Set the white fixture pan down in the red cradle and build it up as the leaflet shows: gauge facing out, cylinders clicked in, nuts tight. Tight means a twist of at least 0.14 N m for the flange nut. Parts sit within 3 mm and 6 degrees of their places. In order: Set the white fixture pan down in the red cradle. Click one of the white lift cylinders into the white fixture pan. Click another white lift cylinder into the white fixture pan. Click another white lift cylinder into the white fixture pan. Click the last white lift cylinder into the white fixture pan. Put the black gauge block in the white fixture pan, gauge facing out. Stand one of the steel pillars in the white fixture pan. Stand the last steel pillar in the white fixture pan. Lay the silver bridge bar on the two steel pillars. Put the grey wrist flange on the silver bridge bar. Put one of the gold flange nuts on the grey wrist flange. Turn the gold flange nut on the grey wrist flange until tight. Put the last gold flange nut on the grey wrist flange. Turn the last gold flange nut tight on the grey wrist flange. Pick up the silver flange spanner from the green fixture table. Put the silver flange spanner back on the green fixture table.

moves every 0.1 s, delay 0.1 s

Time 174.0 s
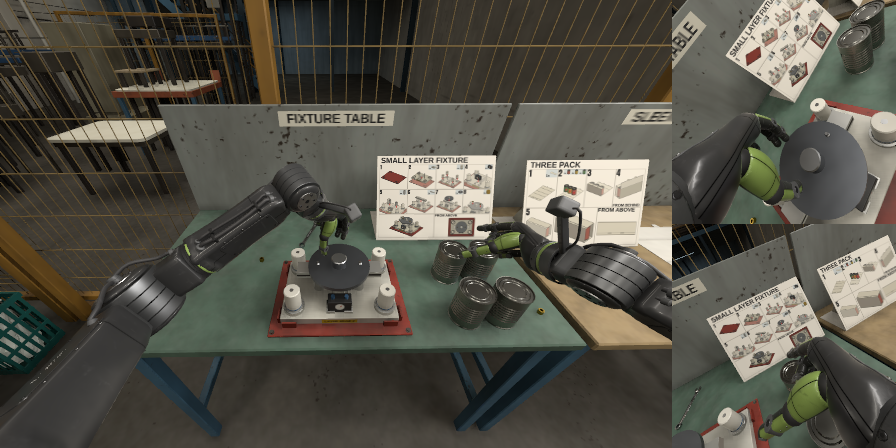C537 R573586354438557554566500575071t515488623i515605624m506543577r490540566l479539560e630568246 L496597366498600501449500414058t515490624i524416626m506416625r490460566l479461559e424578308

R519498496496498495500i500491502 L487497497501495495500e487502496
R533497494494496492500t500513500i500485496 L478496495501492492500t500501500
R544496493492495490500t500510496i500487491 L471495494501489489500
R550496492491495488500t500512489i500487485 L468494494501487488500
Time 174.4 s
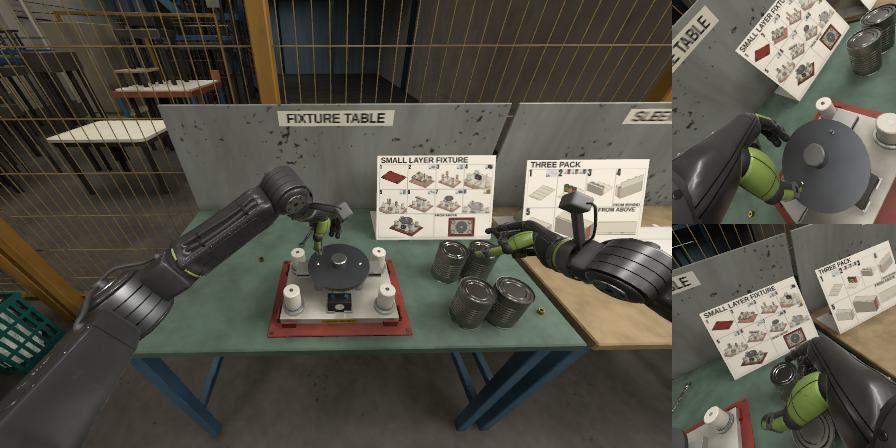C537 R582586352441564549564500577054t515500624i515593625m506544574r490540566l479539560e631560242 L491596365504600502456504410058t515490624i524416626m506416625r490460566l479461559e418579306

R552496492491494488500t501512484i501489487 L467495494501486488500
R551498492491494488500t501510487i501490492 L467495493501486487500i500499500m500499500
R550501492491494487500t501512492i501490497 L468496493501486487500
R546509493491493485500t501510497i501494499 L467496494501487488500t500501500
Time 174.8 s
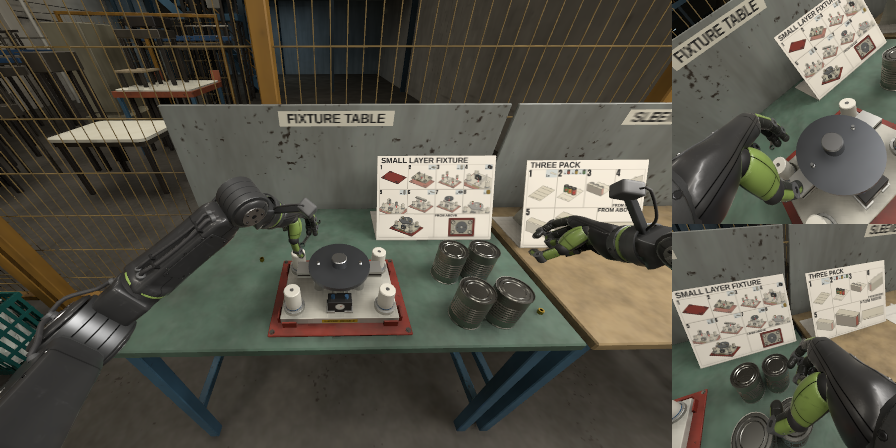C536 R605586349450579535557500582030t516515609i516576609m506544574r490540566l479539560e632549237 L478594363522597507477512403059t515490624i524416626m506416625r490460566l479461559e405585298

R540521494491493485500t501510499i501494500 L468495494501487488500
R532533495492494485500t500499500i500499499 L468495493501487488500
R525541496493494485500t500499499i501496498m500500498r500500498l500500499 L468496493501487488500
R521546496493494485500t500500499i500498500m501500500r499500500l500501500 L467496493501487488500m500499500
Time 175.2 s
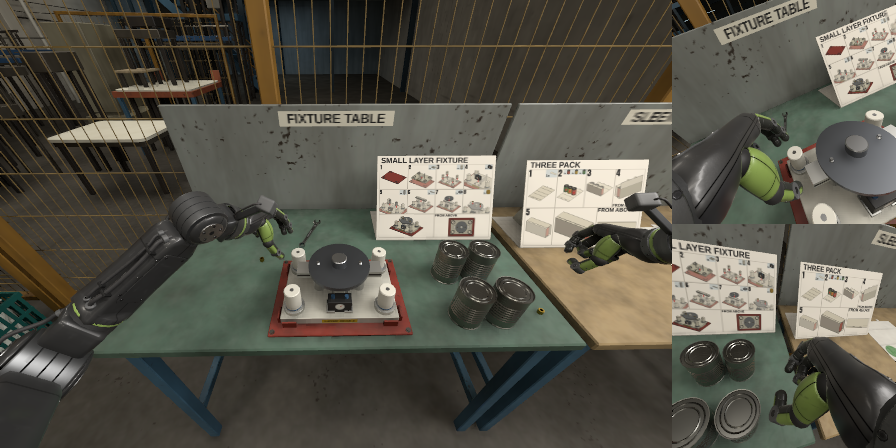C536 R624596347466592520549499587015t517526607i517568608m506544574r490540566l479539560e632553239 L465592361538591515500516401060t515491624i524416626m506416625r490460566l479461559e394589287

R519547497493494485500t500503500m500500501l500500501 L468496493501486488500
R518546497494495486500t501504501m500500501r500500501l500500501 L468496493501486488500t500501500i500499500e480500473
R518547497494495486500t500503500i500496499m500500499r500500499l500500499 L468496493501487488500
R516541497494495487500i500499500m499500500r501500500l500500499 L468495493501487488500
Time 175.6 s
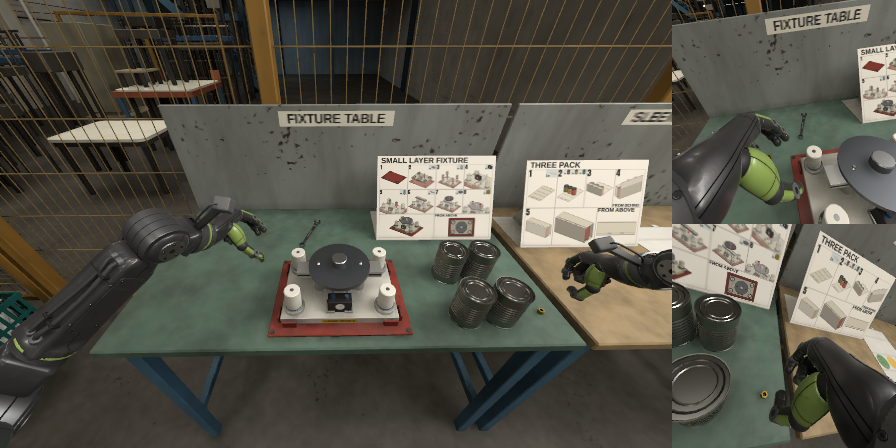C536 R634617345485599507540499592014t517526606i517566608m506544574r490540566l479539560e631562243 L451590358550583526524516404061t515491624i524415626m506415625r490460566l479461559e384591275

R512533498495496490500t500502499i500497499m500500499r500500499 L468496493501486487500
R507519498498498494500t500499500i500502500m500500501r500500501l501500501 L469496493501487487500t500501500i500499500m500499500
R502508498 L468496493501487488500
R500500499500500499500t500499501 L468496493501486488500
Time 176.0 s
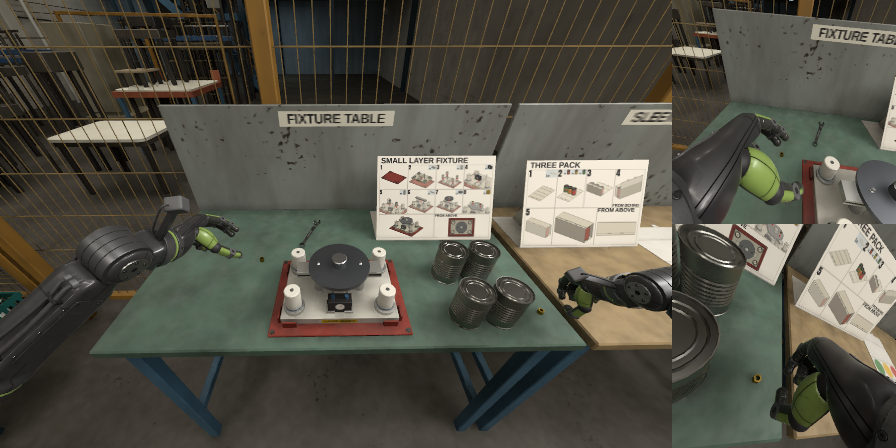C536 R641632344499600500534500594010t517529606i518564607m506543574r490540565l479539559e630570246 L438588356558572538545511411062t515492624i524415626m506415625r490460566l479461559e377591262

L469496492501486488500
L473497493501488489500
L479498495501491492500
L486498497501494495500
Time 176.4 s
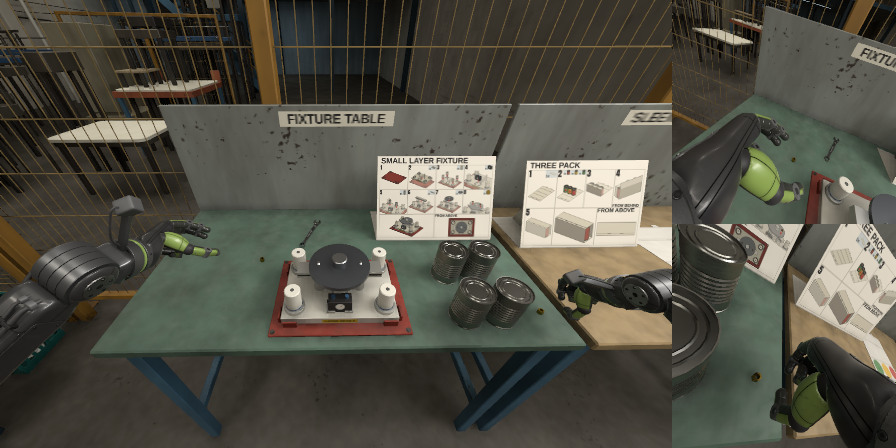C536 R641633344500600500534500594012t517528607i518566607m506543575r490540566l479539560e630571246 L425586354561560551563502422063t515492624i524414626m506414625r490460566l479461559e373589251

hold
L498499499
hold
hold
hold
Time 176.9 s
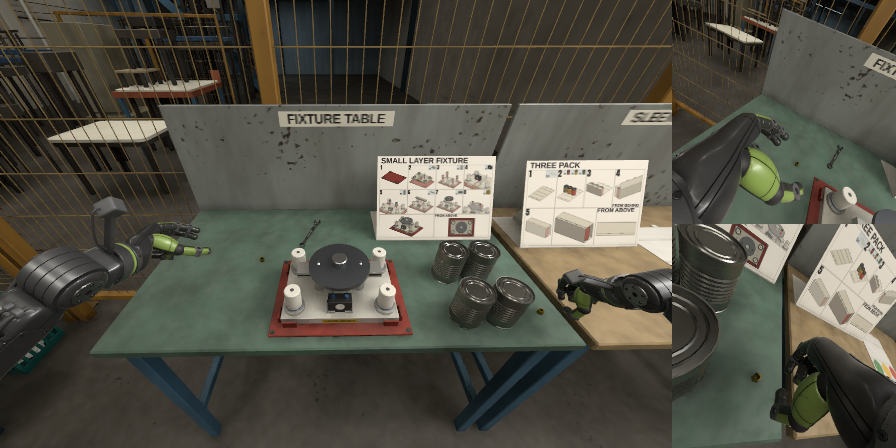C536 R641633344500600500534500594012t517528607i518566607m506543575r490540566l479539560e630571246 L422586354561557555567500426063t515492624i524414626m506414625r490460566l479461559e373590248

hold
R499498499
hold
R499498499
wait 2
R492506502500496500500
R485514505500493500500
R485519505500493500500
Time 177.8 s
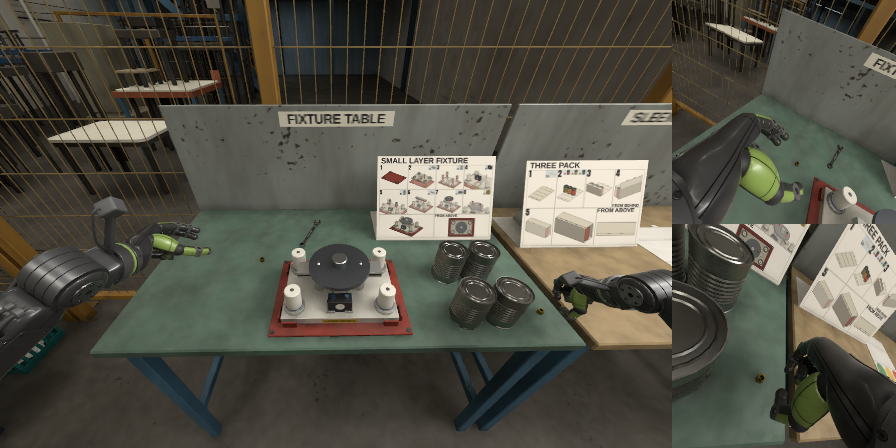C536 R638635345500600500531500595012t517528607i518566607m506543575r490540566l479539560e630572247 L422586354561557555567500426063t515492624i524414626m506414625r490460566l479461559e373590248

R487519504500493500500
R492517502
R498513500
R499510499
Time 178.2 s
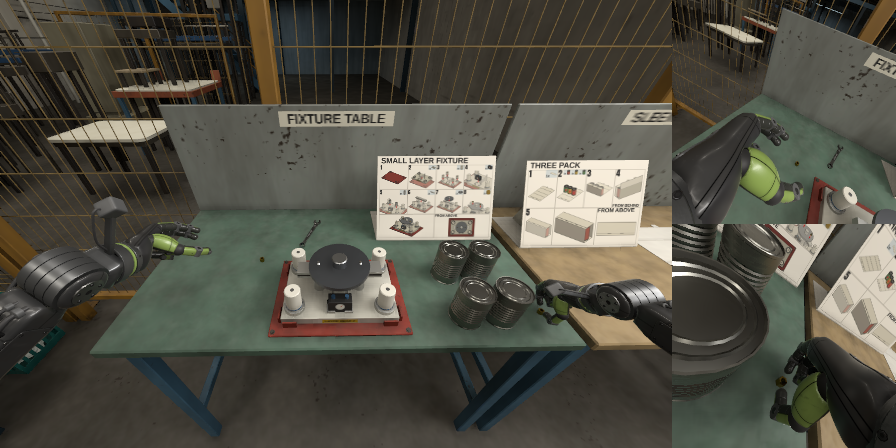C536 R634643347500600500523500597012t517528607i518566607m506543575r490540566l479539560e628577249 L422586354561557555567500426063t515492624i524414626m506414625r490460566l479461559e373590248

R500508499
hold
R499500499
hold
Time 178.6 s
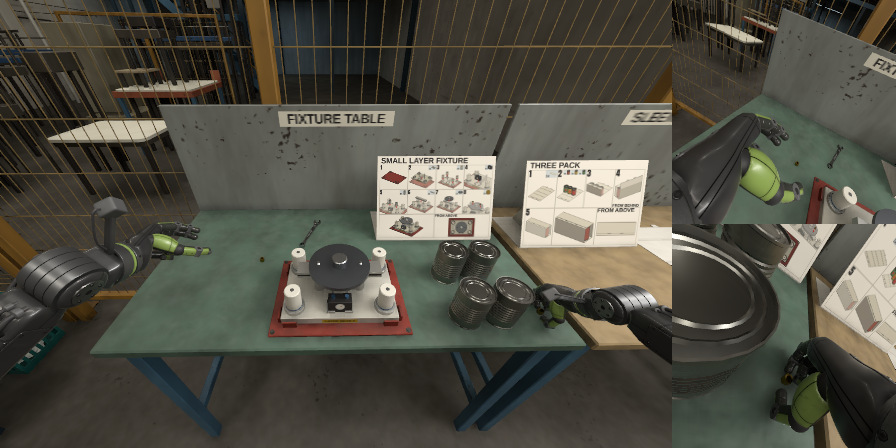C536 R634646347500600500523500597012t517528607i518566607m506543575r490540566l479539560e627579250 L422586354561557555567500426063t515492624i524414626m506414625r490460566l479461559e373589248

hold
R501498500
R502498501501500499500t500505500i500495501
hold
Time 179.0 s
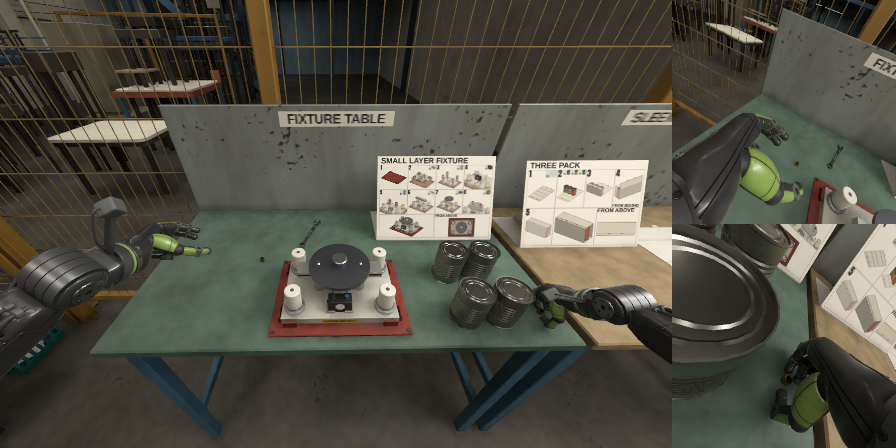C536 R635646347500600500523500597012t517528607i518566607m506543575r490540566l479539560e627580250 L422586354561557555567500426063t515492624i524414626m506414625r490460566l479461559e373590248

Ri500495500
Ri501494500
Rt500501500i501494500
Rt501502500i501495500
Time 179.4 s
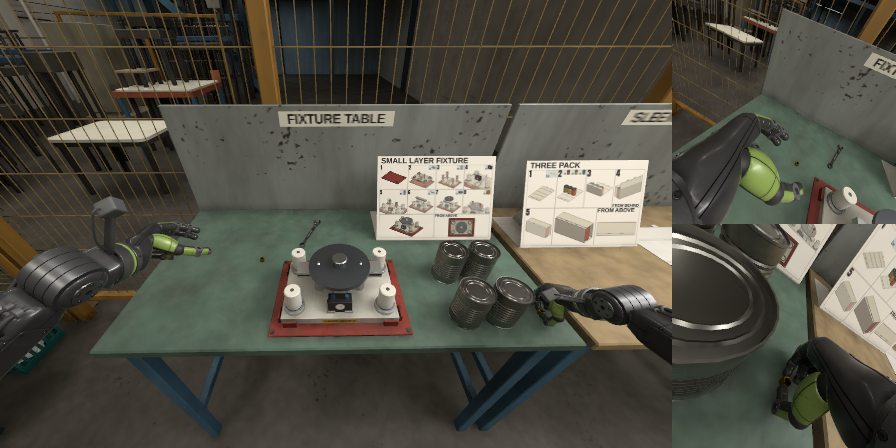C536 R635646347501600500523499597004t517533607i518559608m506543575r490540566l479539560e627580250 L422586354561557555567500426063t515492624i524414626m506414625r490460566l479461559e373590248

Rt500499499i500499499
Rt500502497i500497497m500500498r500500498l500500498
Rt501505496i501495496m500500497r500500497l500500497
Rm500500497r500500497
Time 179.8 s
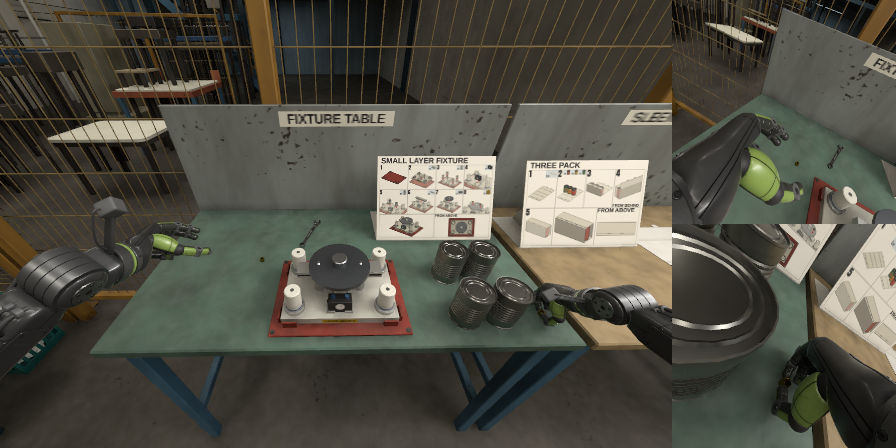C536 R635646348501600500523499597003t517533606i518557608m506544573r490540565l479539559e627580250 L422586354561557555567500426063t515492624i524414626m506414625r490460566l479461559e373590248

Rt500505498i501494497m500500497r500500497l501500497
Ri501493497m500500497r500500497
R500498499m500500497r500500497l501501498
R500493499m500500497r500500497l500500498
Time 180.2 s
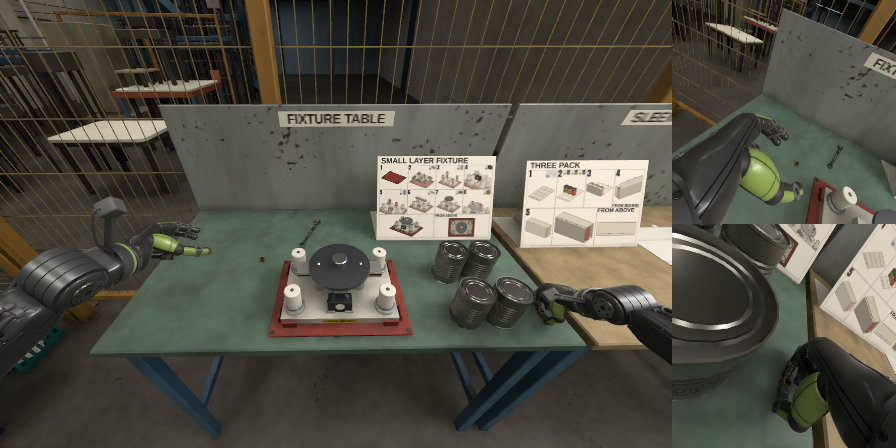C536 R635646347501600500523499597002t518534606i518558608m506544569r490540561l479539555e627580250 L422586354561557555567500426063t515492624i524414626m506414625r490460566l479461559e373590248

R500487499
R499482499m500500497r500501497l500500498
R499478499
R499474499m500500497l500501498
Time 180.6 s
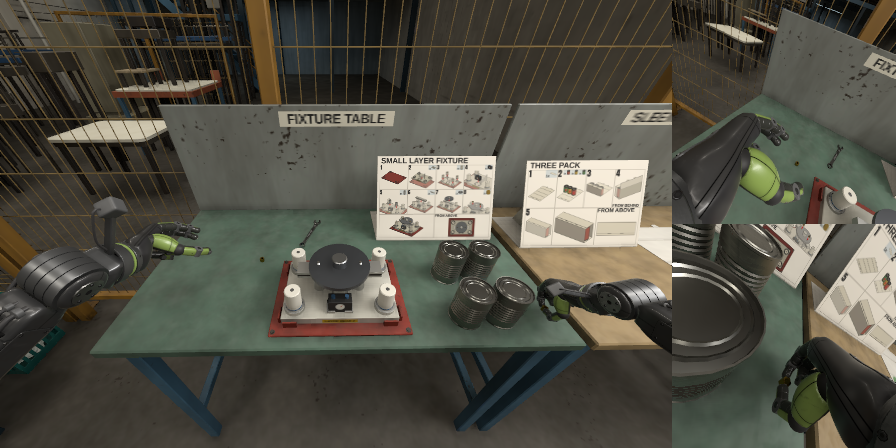C536 R635640347501600500523499597002t518534606i518558608m506544566r490540558l479540553e628577249 L422586354561557555567500426063t515492624i524414626m506414625r490460566l479461559e373590248

R499474499
R500483499m500501498r499501499l500501499
hold
R499498499 L500499499
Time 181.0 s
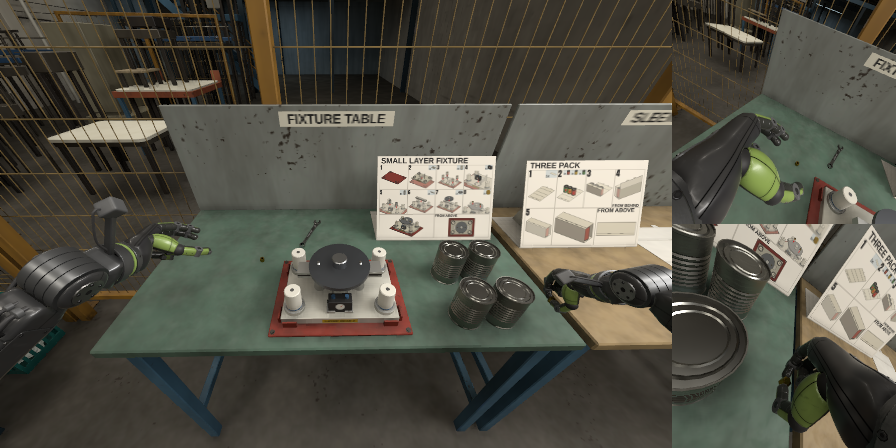C536 R635632347501600500523499597002t518534606i518558608m506544563r490541557l478541552e629573248 L422586354561557555567500426063t515492624i524414626m506414625r490460566l479461559e373590248

Rr500502499l500501499
R499497499
R496486499
R491473499
R486460499
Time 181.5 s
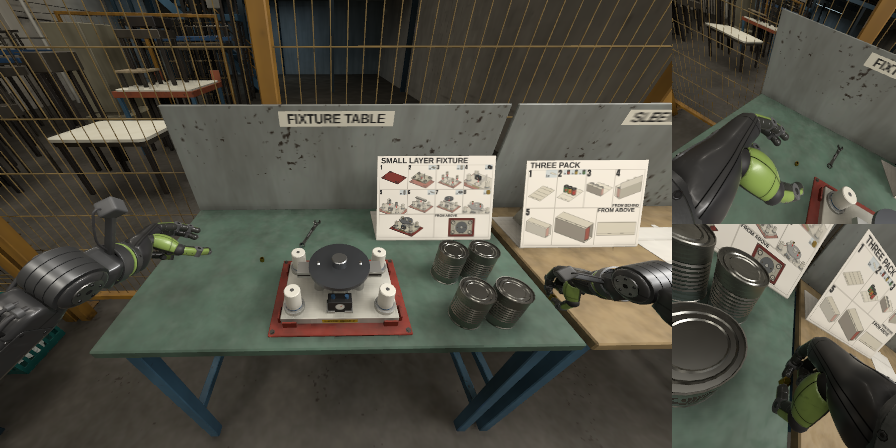C536 R634628347501600501523499597003t518534606i518558608m506545563r490543556l478542551e629572248 L422586354561557555567500426063t515492624i524414626m506414625r490460566l479461559e373590248

R481453499
R476454499
R469462499
R459476500
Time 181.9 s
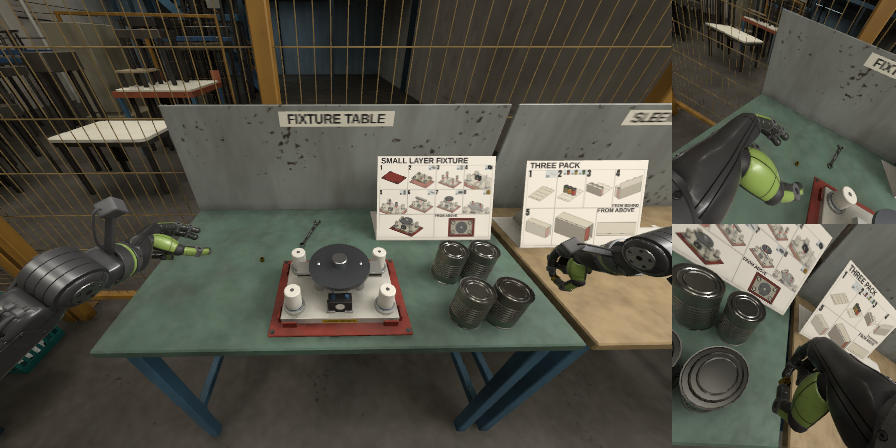C536 R625610348501600501523499597003t518534606i518558608m506545563r490543556l478542551e630568248 L422586354561557555567500426063t515492624i524414626m506414625r490460566l479461559e373590248

R453491500
R459499500
R470499499
R484499499e498503506
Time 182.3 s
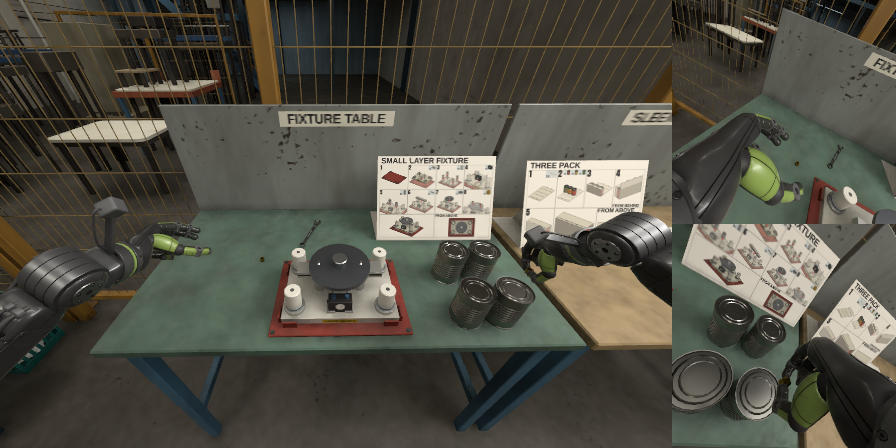C536 R607606348501600500523499597003t518534606i518558608m506545563r490543556l478542551e629572253 L422586354561557555567500426063t515492624i524414626m506414625r490460566l479461559e373590248

Re500498502
hold
hold
hold
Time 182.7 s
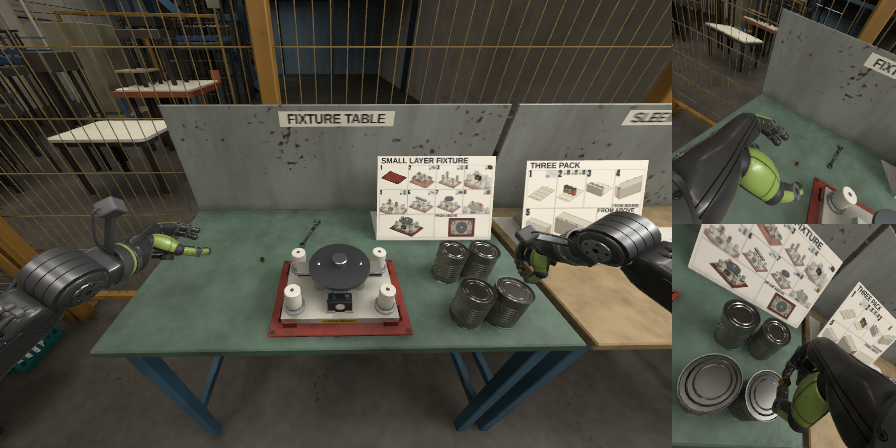C536 R604606348501600500523499597003t518534606i518558608m506545563r490543556l478542551e628572254 L422586354561557555567500426063t515492624i524414626m506414625r490460566l479461559e373590248

hold
hold
R499500499
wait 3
B500502500
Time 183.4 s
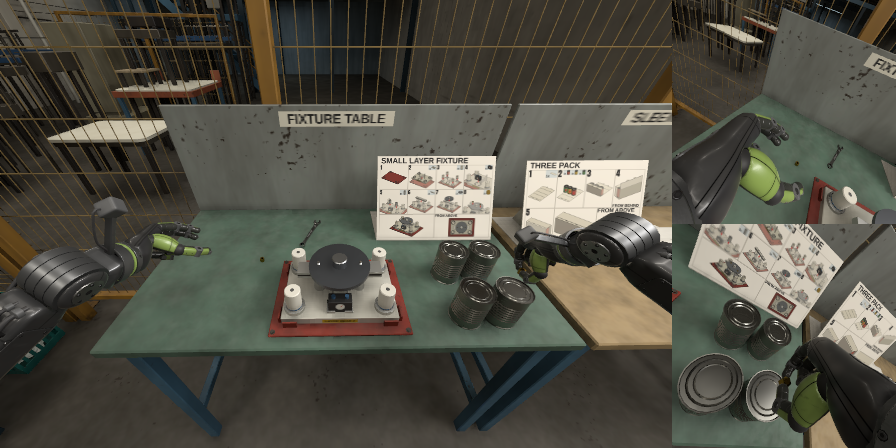C536 R604606348501600500523499597003t518534606i518558608m506545563r490543556l478542551e628572254 L422586354561557555567500426063t515492624i524414626m506414625r490460566l479461559e373590248

B502509500
B504518500
Rt500504498i502492495 B505528500
B507537500
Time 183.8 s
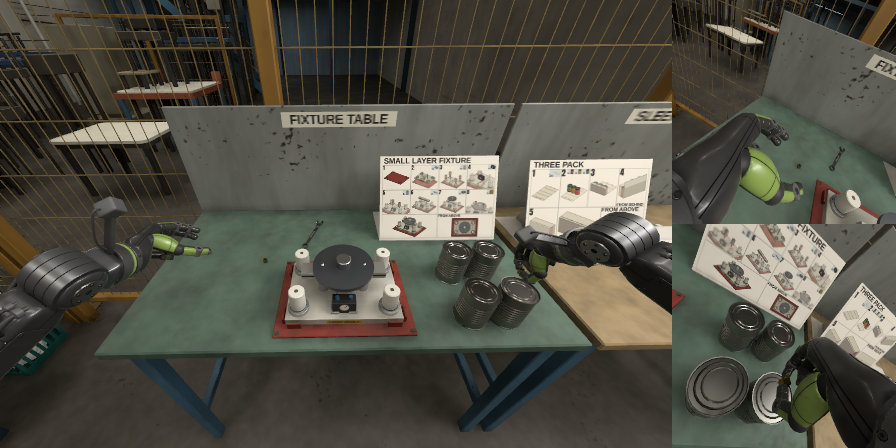C536 R603607348500600500523500597003t518534606i518558608m506545563r490543556l478542551e628572254 L421585354561558555567500426063t515492624i524414626m506414625r490460566l479461559e373590248

B509546500
B510551500
B510556500
B511560500
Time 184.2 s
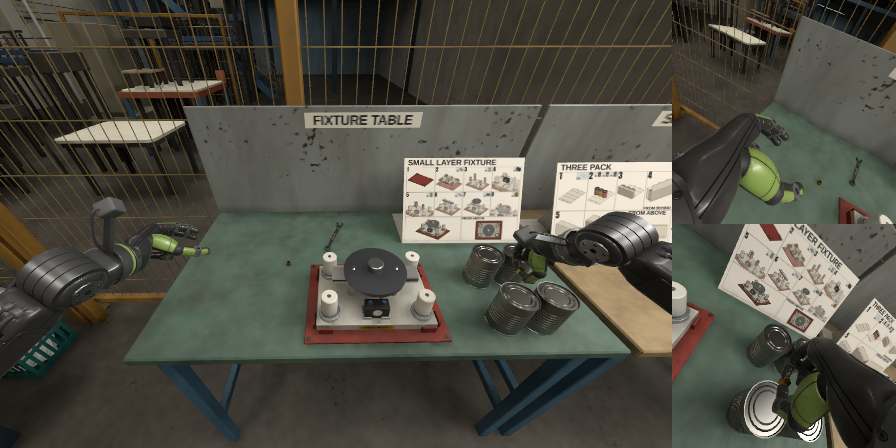C536 R604606348501600500523499597003t518534606i519557608m506545563r490543556l478542551e631573254 L421586354561557555567500426063t515492624i524414626m506414625r490460566l479461559e376589247

B512562500
B512562500
B512561500
B511560500
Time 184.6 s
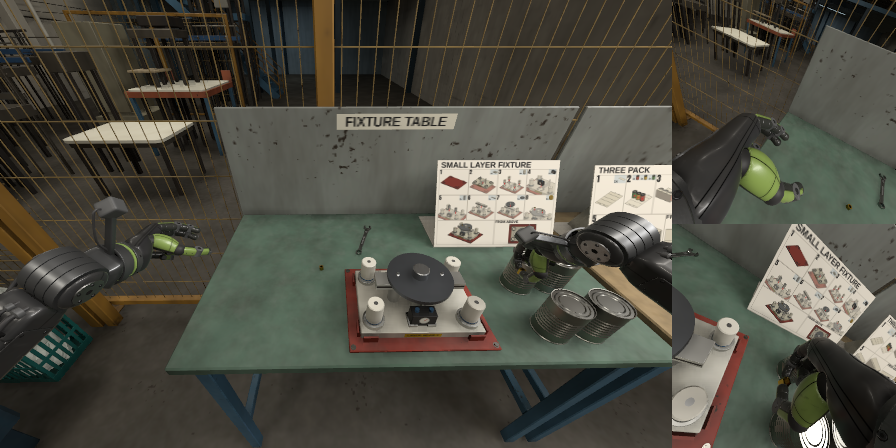C536 R604606348501600500523499597002t518534606i519557608m506545563r490543556l478542551e632572253 L422586354561557555567500426063t515492624i524414626m506414625r490460566l479461559e377590248

B510555500
B509548500
B508542500
R504501499500500501500 B507535500
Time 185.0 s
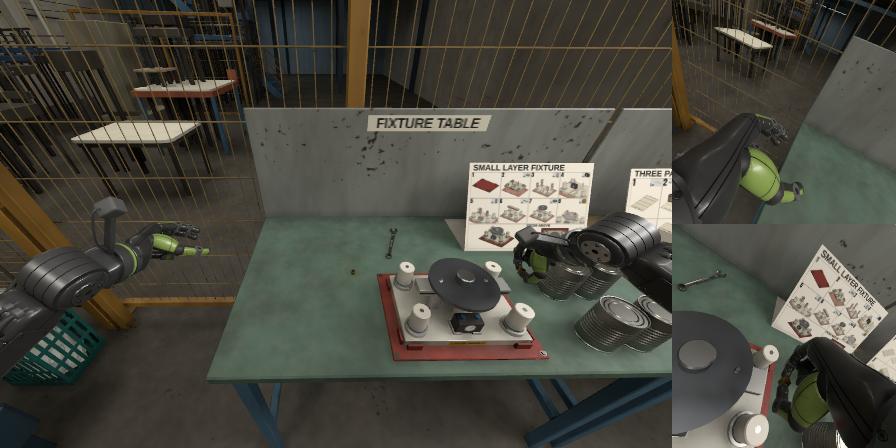C536 R605606348501600500523499597002t518534606i519557608m506545563r490543556l478542551e632572253 L422586354561557555567500426063t515492624i524414626m506414625r490460566l479461559e377589248

B505526500
B503517500
hold
hold
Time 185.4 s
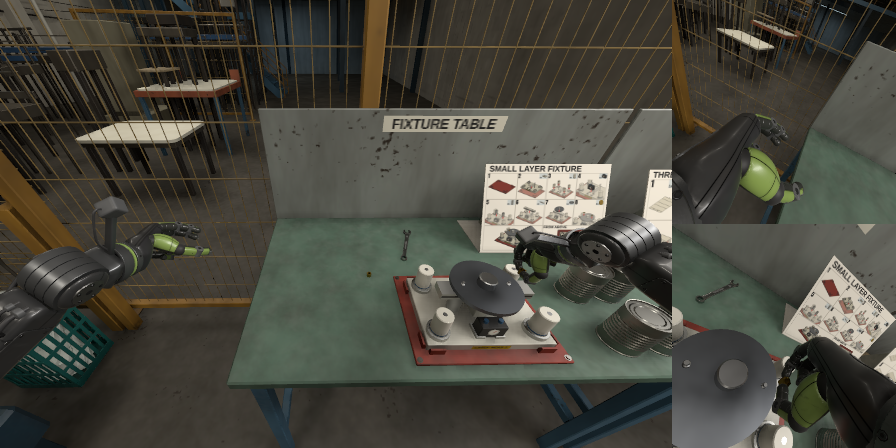C537 R605606348501600500523500597003t518534606i519557608m506545563r490543556l478542551e630572253 L423586353561557555567500426063t515492624i524414626m506414625r490460566l479461559e375590248

hold
R501499499
hold
hold
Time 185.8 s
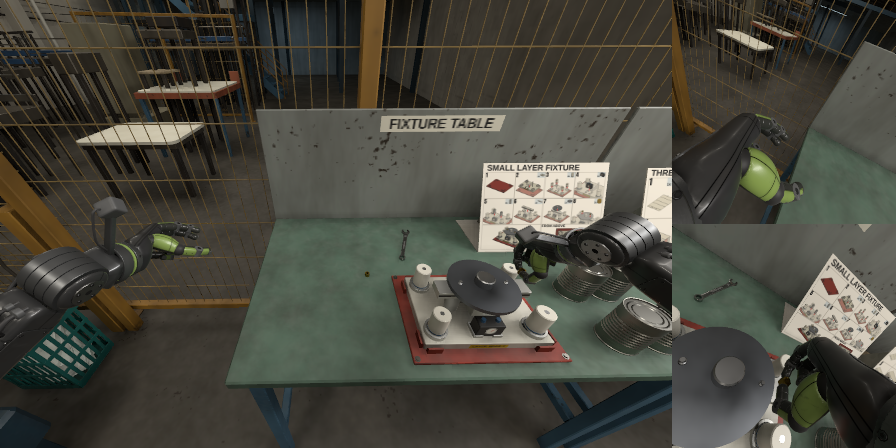C536 R604606348500600500523500597003t518534606i519557608m506545563r490543556l478542551e628572254 L422586354561557555567500426063t515492624i524414626m506414625r490460566l479461559e372590248

hold
hold
hold
R496495499500495500500
